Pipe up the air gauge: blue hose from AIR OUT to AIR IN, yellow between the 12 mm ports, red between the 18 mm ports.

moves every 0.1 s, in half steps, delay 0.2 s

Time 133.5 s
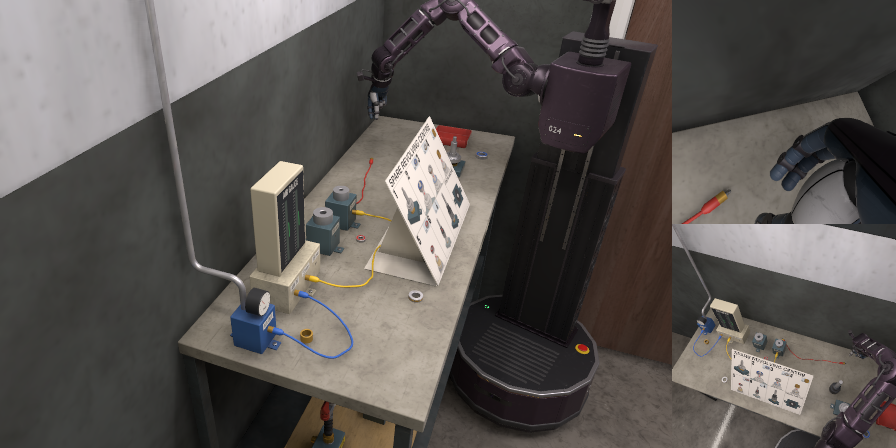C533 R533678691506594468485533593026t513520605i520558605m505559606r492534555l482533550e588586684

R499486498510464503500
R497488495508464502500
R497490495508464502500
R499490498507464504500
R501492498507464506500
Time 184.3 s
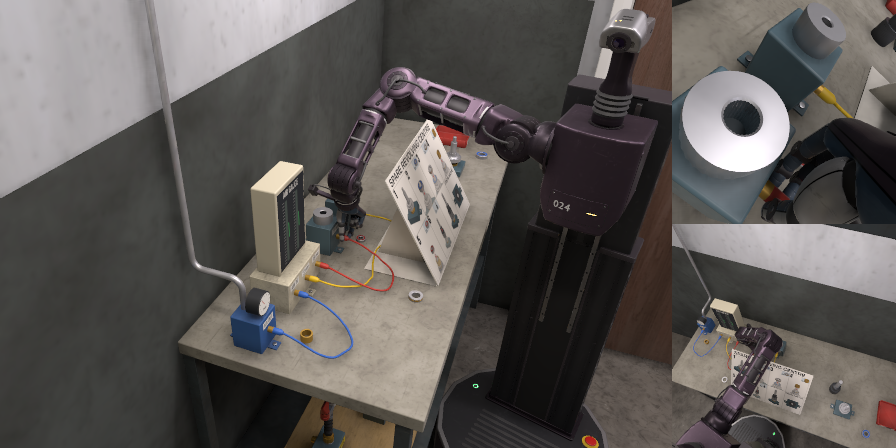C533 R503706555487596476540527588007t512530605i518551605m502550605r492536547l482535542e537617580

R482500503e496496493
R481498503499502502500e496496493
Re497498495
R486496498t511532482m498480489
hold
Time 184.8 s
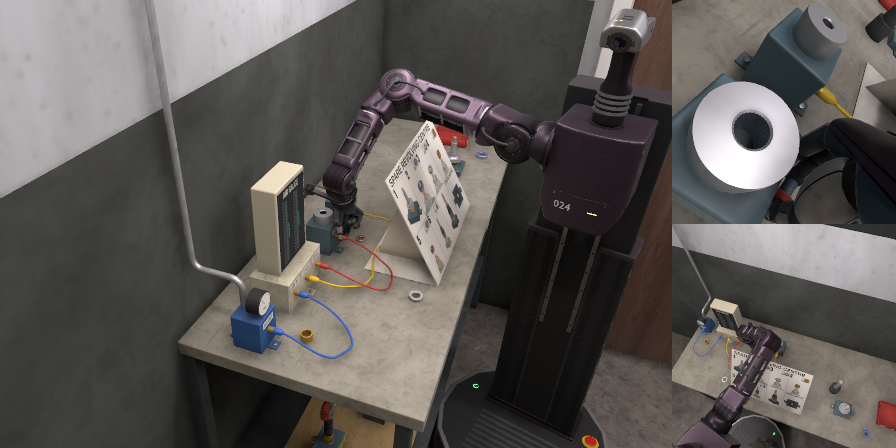C533 R502706556488596477544526586007t509531604i522550605m506551606r492536547l482535542e536617579

Rt508533481i495484493m498482490
hold
R499502498500500500500
hold
hold
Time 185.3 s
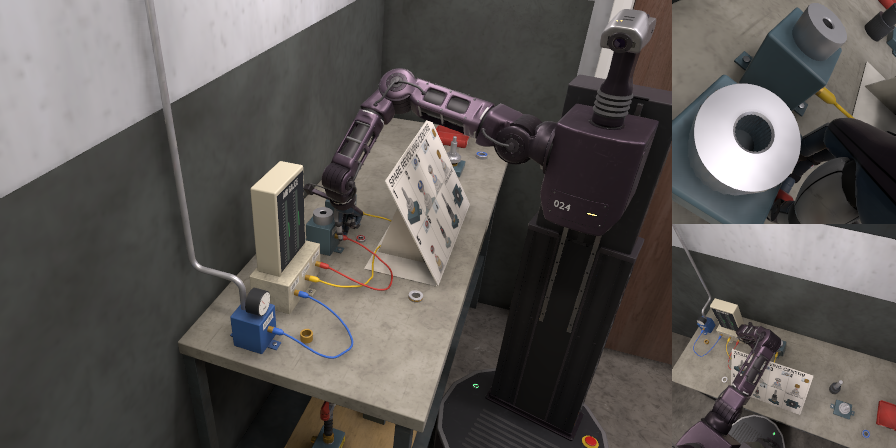C533 R502706556488596476545527586007t508531604i521550605m509551605r492536547l482535542e536617579

hold
R501500498500500500500
hold
hold
hold
R501500498500500500500
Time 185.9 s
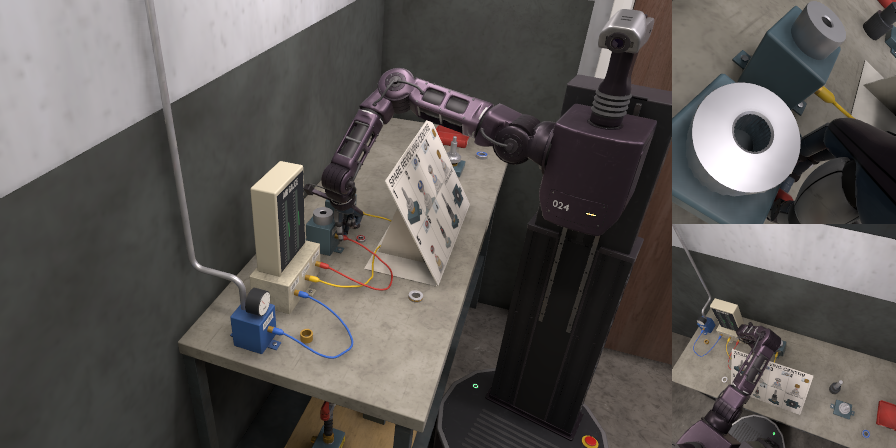C533 R502707556488597477545526585007t509531604i521550605m509551605r492536547l482535542e536616579

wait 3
Rt508529486i496487495m495482491
Rt503513495i498494498m497493497
Rt500499500i500501500m501500500
Rt501497500i501503500m504502500
Rt501496500i501505500m503504500
Rt502490500i500510500m500509499r500500502l500499503
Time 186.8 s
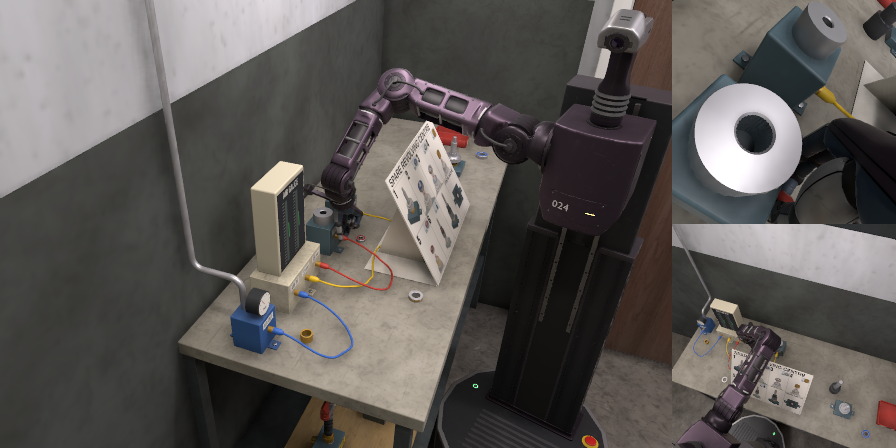C533 R502707556488596477546526585008t508530604i520551605m506552606r492536547l482535542e536616579

Rt503490500i499507500m498507499r500499503
Rt503494500i499503500m497503499r500498506l500498505
R502498499i499499500m497499500l500499502
Rr500500503
R502496499r500500502l501500501
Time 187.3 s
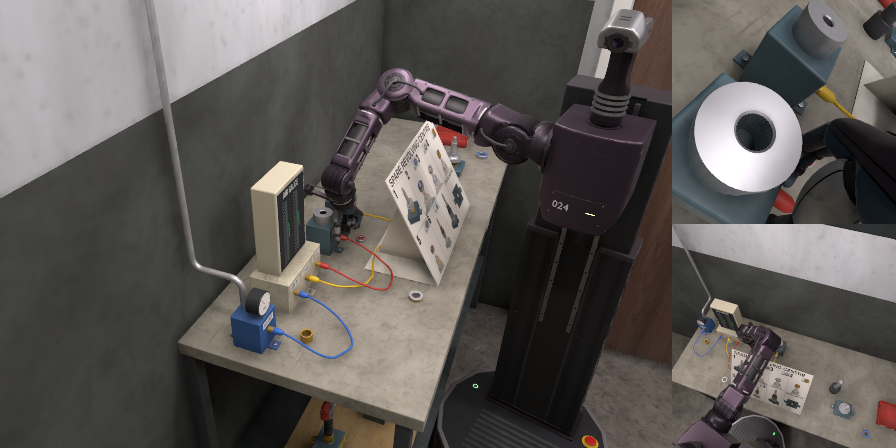C533 R502707556488596477545526585027t511520604i521560605m508560605r492535549l482534545e536616579

R509478498501498504500r500500502
R517454498498498506500
R521424493495502505500l500500501
R522402489490506506500r500500501l500500501
R518392488488508507500l500500501
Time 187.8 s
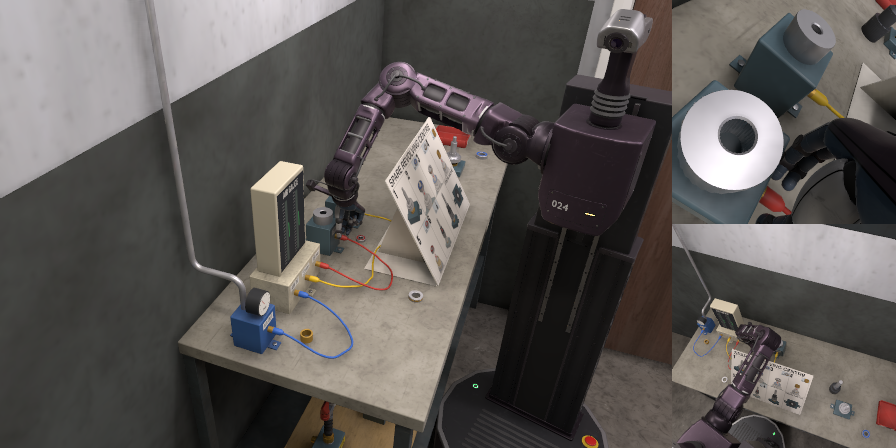C533 R503702556486596476544527585026t512520604i520559605m506559605r492534555l482533548e538610579

R516392488488510507500l500500501
R515406490488508505500l500500501
R515420492491506504500e546442500
R513438491493506504500e535452493
R509454490495504503500e526470497
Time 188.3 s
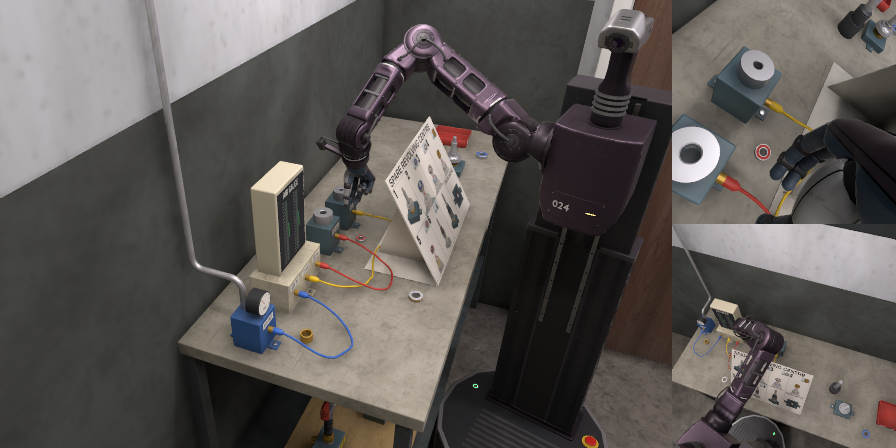C533 R507676553478592468548538579026t512520604i520559605m506559605r492534556l482533549e550590581

R504474493496502501500
hold
hold
hold
hold
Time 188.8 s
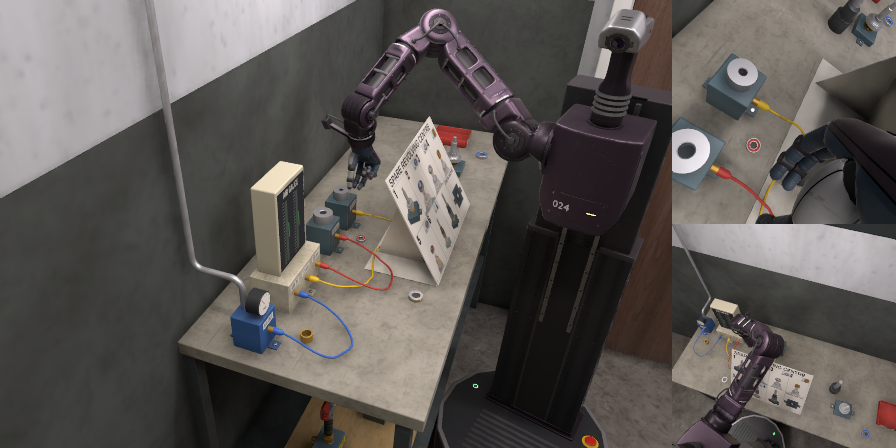C533 R509666552475590465549543576026t512520604i520559605m506559605r492534556l482533550e556583581

hold
hold
hold
hold
hold
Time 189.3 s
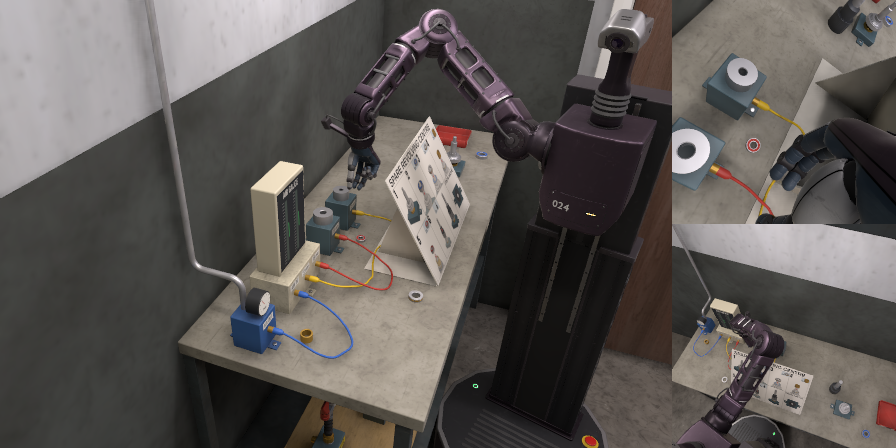C533 R509666552476590465549543576026t512520604i520559605m506559605r492534556l482533550e556583581

hold
hold
hold
hold
hold
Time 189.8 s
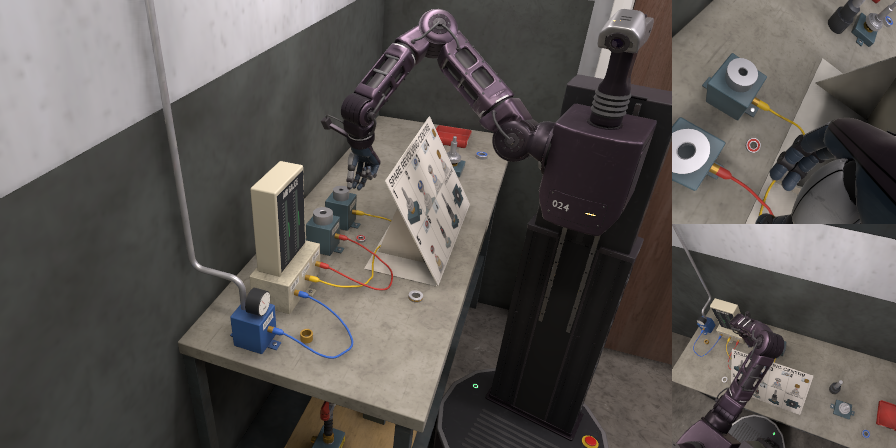C533 R509666552476590465549543576026t512520604i520559605m506559605r492534556l482533550e556583581

done
